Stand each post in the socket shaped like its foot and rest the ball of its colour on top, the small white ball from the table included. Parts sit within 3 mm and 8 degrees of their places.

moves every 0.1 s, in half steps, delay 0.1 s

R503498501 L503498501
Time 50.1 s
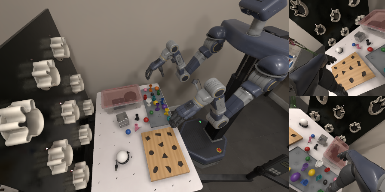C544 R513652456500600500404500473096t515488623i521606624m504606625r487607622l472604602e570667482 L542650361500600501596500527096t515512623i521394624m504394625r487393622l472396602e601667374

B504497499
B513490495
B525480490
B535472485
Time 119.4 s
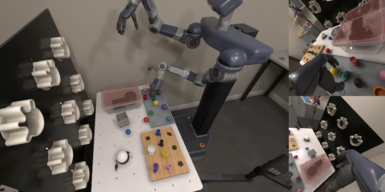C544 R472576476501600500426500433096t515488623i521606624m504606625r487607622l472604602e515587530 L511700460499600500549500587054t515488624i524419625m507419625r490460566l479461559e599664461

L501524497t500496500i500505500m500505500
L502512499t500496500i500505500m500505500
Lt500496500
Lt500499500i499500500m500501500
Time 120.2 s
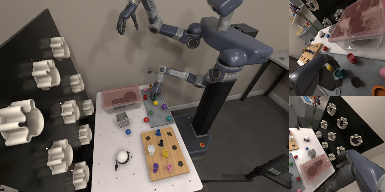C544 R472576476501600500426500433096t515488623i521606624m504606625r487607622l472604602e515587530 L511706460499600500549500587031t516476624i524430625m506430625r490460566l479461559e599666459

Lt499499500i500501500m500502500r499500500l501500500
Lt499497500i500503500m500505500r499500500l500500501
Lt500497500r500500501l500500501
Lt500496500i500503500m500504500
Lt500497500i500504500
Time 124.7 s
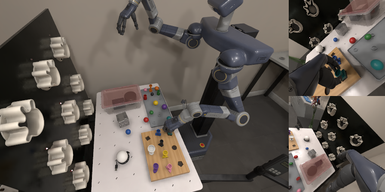C544 R472576476501600500426500433096t515488623i521606624m504606625r487607622l472604602e515587530 L534699375500600501599500510019t515470624i523436625m506437625r489457556l478459551e634672381

L504504501499510503500
L504506501499510504500
L504508501
L503510501501502502500
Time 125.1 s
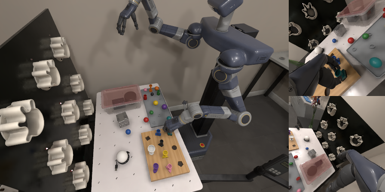C544 R472576476501600500426500433096t515488623i521606624m504606625r487607622l472604602e515587530 L535700375498600500600502505019t514470624i523436625m506437625r489457556l478459551e636671380

L501510502
L501510502
L503512501
L503512501
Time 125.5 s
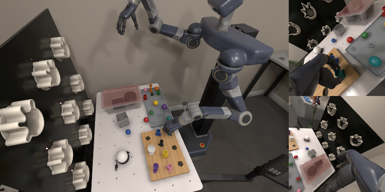C544 R472576476501600500426500433096t515488623i521606624m504606625r487607622l472604602e515587530 L534703375498600500600502504019t514470624i523436625m506437625r489457556l478459551e637671380

L502508499
L503504501
hold
hold
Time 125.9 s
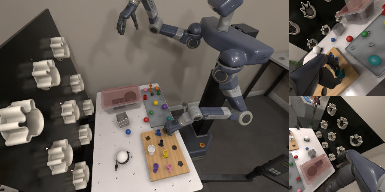C544 R472576476501600500426500433096t515488623i521606624m504606625r487607622l472604602e515587530 L535704375498600500600502504019t514470624i523436625m506437625r489457556l478459551e638670381

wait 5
Lt500493498
Lt500497499i500501499m500502499
L502502499t500501500i500499500m500499500
L502500499t500501500i500498500m500498500
L502496499t500503500i500497500m500497500
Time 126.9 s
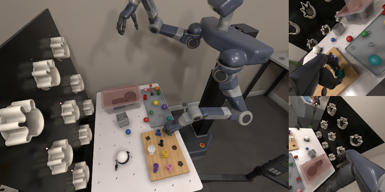C544 R472576476501600500426500433096t515488623i521606624m504606625r487607622l472604602e515587530 L535705375498600500600502504021t514471624i523435625m506436625r489457556l478459551e638670381

L503488501t500504500i500496500m500496500
L502478506t500506500i500494500m500494500r500502502l500501501
L498466521r500501504l500501503
L495456544499498498500t501503500r501503505l501502507
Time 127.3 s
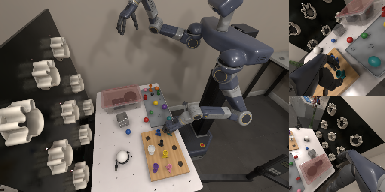C544 R472576476501600500426500433096t515488623i521606624m504606625r487607622l472604602e515587530 L535701376498600500600502504032t514476624i523430625m506430625r490458557l478459551e637671381

L491460572r500501506
L490470591500496500500r500500504l500500503
L489478600500496500500r500499503l500500502e458524519
L489484600500496500500r500500502l500500502e450526522
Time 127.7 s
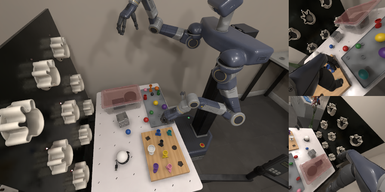C544 R472576476501600500426501433096t515488623i521606624m504606625r487607622l472604602e515587530 L532694392498600500600502507035t515478624i523428625m506428625r490459563l478461557e631675383

L490488602499496498500r500500502e445528532
L490490602499496498500
L490492602500496500500r500500501
L487496600500496500500
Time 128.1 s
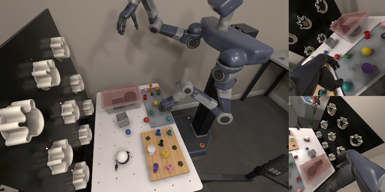C544 R472576476501600500426501433096t515488623i521606624m504606625r487607622l472604602e515587530 L530691414499600500600501510035t515478624i523428625m506428625r490459565l478461559e620680390

L487498600500496500500
L487500600500496500500
L487502600499496498500
L487502600
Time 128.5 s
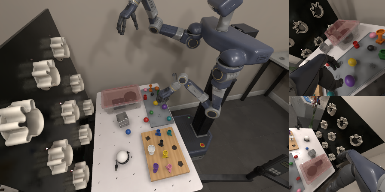C544 R472576476501600500426500433096t515488623i521606624m504606625r487607622l472604602e515587530 L527691436499600500599501513035t515478624i523428625m506428625r490459566l478461559e610684404

L487502600502496499500
L488504598e480492577
L488508598500496500500e486486576
L488512598500496500500e486484569
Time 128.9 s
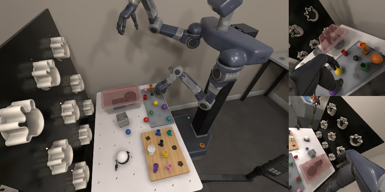C544 R472576476501600500426500433096t515488623i521606624m504606625r487607622l472604602e515587530 L524692458500600500599500516035t515478624i523428625m506428625r490459566l478461559e604683422

L489516587e486484557
L492518569
L497520543
L500520521502498499500
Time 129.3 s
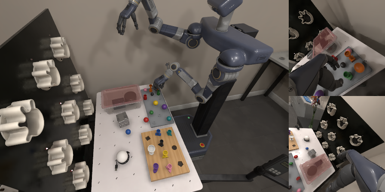C544 R472576476501600500426500433096t515488623i521606624m504606625r487607622l472604602e515587530 L521696476501600499598499517035t515478624i523428625m506428625r490459566l478461559e601680434

L502514508
L503506501501500502500
hold
L501500497
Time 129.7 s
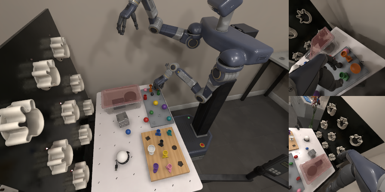C544 R472576476501600500426500433096t515488623i521606624m504606625r487607622l472604602e515587530 L521699478500600500598500518035t515478624i523428625m506428625r490459566l478461559e601680435

hold
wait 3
L503500497
hold
hold
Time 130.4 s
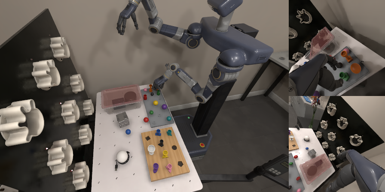C544 R472576476501600500426500433096t515488623i521606624m504606625r487607622l472604602e515587530 L521699477500600500598500518035t515478624i523428625m506428625r490459566l478461559e601680435

hold
L503518497
L503536497
L503534497
L504522499
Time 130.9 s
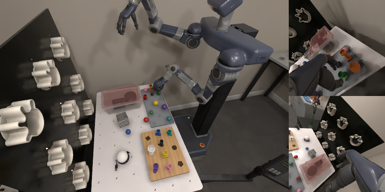C544 R472576476501600500426500433096t515488623i521606624m504606625r487607622l472604602e515587530 L521703477500600500598500518035t515478624i523428625m506428625r490459566l478461559e602681433

L504510499
L502502499
hold
hold
Lt500496500i500503500m501504500
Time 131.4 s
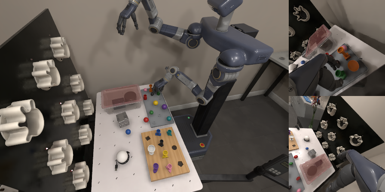C544 R472576476501600500426500433096t515488623i521606624m504606625r487607622l472604602e515587530 L522706477500600500598500518035t515478624i523428625m506428625r490459566l478461559e602681431

Lt500490500i500510500m501505500
Lt500494500m500505500
Lt500496500i500504500m500505500
Lt500501500i500499500m500501500
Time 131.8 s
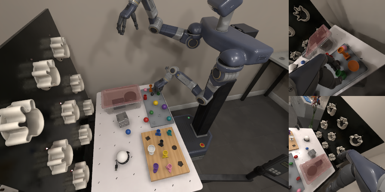C544 R472576476501600500426500433096t515488623i521606624m504606625r487607622l472604602e515587530 L521706477500600500598500518022t515472624i523436625m506434625r490459566l478461559e602681431

Lt500496499i500501500m500501499r500500499l501500499
Lt501491498i500505499m500503499r500500497l501500497
hold
L503496497r500500497l501500497
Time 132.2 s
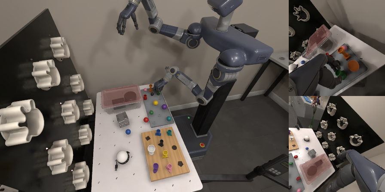C544 R472576476501600500426500433096t515488623i521606624m504606625r487607622l472604602e515587530 L521706477500600500598500518018t515469624i524436625m506436625r490459564l479461558e602681431

L504476492500498500500i499505499m500503499r500500497l501500498
L505456484500494500500i499506499l500500498
L509444455500488500500t501493498r500500497l500500498
L515442426500486500500
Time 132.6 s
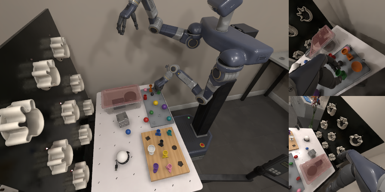C544 R472576476501600500426500433096t515488623i521606624m504606625r487607622l472604602e515587530 L522700475500600500598500521018t515469624i524437626m507437625r490460561l479461555e602681432

L518450409500482500500r500499497l500499498
L517462400499480498500
L517472399499480498500
L519478398500480500500r500499498l500499499
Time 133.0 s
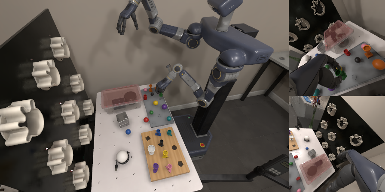C544 R472576476501600500426500433096t515488623i521606624m504606625r487607622l472604602e515587530 L525690455500600500594500534018t515469624i524437626m507437625r490459558l479460552e603682427

L521482397500478500500
L521484397500478500500
L518488396498478501500r499499499l500499499
L517492394497476499500
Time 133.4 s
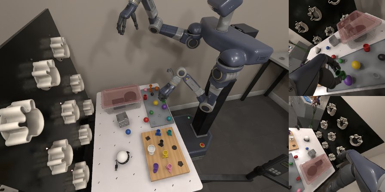C544 R472576476501600500426500433096t515488623i521606624m504606625r487607622l472604602e515587531 L529686433500600501587500549018t515469624i524437626m507437625r490458556l478459551e605684417

L517492394499476498500
L520492395500476500500
L520494395498476501500
L518496396498476501500
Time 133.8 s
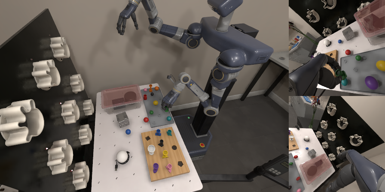C544 R472576476501600500426500433096t515488623i521606624m504606625r487607622l472604602e515587530 L532685410500600501577499564018t515469624i524437626m507437625r490457556l478458551e608684409

L518500396500476500500
L519500398500476500500
L519500398498476501500e504500501
L519500398498476501500
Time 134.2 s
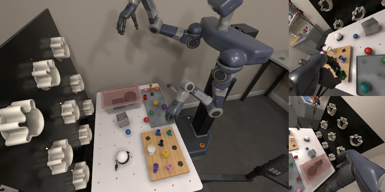C544 R472576476501600500426500433096t515488623i521606624m504606625r487607622l472604602e515587531 L536684387500600501564499577017t515469624i524437626m507437625r490457556l478458551e612684406

L519504398498478501500
L520506395498476501500
L521506397498478501500
L519508398498478501500
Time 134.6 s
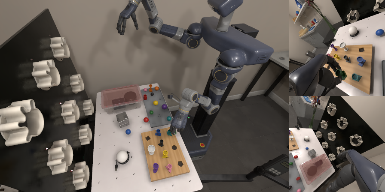C544 R472576476501600500426500433096t515488623i521606624m504606625r487607622l472604602e515587530 L540686364500600501550499586017t515469624i524437626m507437625r490457556l478458551e608684413

L518510396498478501500
L518512396498480501500
L516518397498482501500
L515524401498482501500
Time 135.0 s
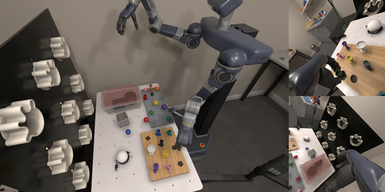C544 R472576476501600500426500433096t515488623i521606624m504606625r487607622l472604602e515587531 L543688342500600501536499593017t515469624i524437626m507437625r490457556l478458551e586681422

L514530418497484499500
L509534441497490499500
L503534468496494501500e496498495
L501528489
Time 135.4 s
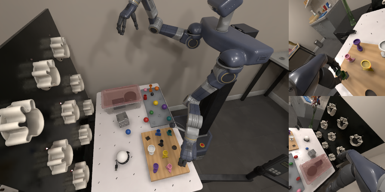C544 R472576476501600500426500433096t515488623i521606624m504606625r487607622l472604602e515587531 L546696326500600501527499596017t515469624i524437626m507437625r490457556l478458551e574678417

L501518502498500501500
L501508504i499506498
L500504500
hold
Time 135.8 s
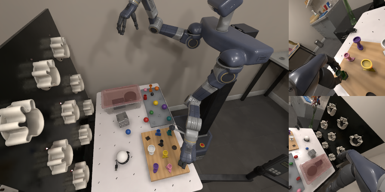C544 R472576476501600500426500433096t515488623i521606624m504606625r487607622l472604602e515587531 L546699326500600500527500596017t515469624i524437626m507437625r490457556l478458551e577679418

hold
hold
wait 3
L501498504
hold
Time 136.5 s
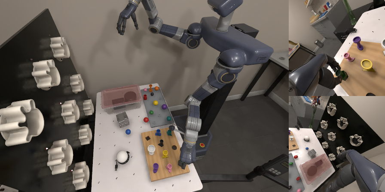C544 R472576476501600500426500433096t515488623i521606624m504606625r487607622l472604602e515587531 L545700326500600500527500596017t515469624i524437625m507437625r490457556l478458551e577679418

hold
hold
L504502501499502503500
L507504502494504508500
L507504502494504508500
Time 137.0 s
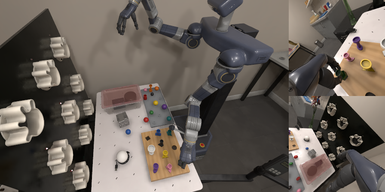C544 R472576476501600500426500433096t515488623i521606624m504606625r487607622l472604602e515587531 L546700326499600500527500596017t515469624i524437625m507437625r490457556l478458551e578679418

L505506503497502505500t502493499i498506498
L503510501
L501512502
L502510499
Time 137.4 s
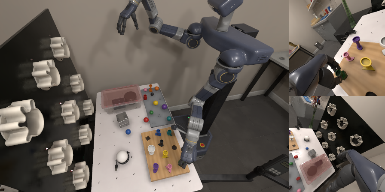C544 R472576476501600500426500433096t515488623i521606624m504606625r487607622l472604602e515587531 L546701326495600497529504596018t516470624i523438625m506438624r490457556l478458551e584681419

L502510499
L502510499
L502508499
hold
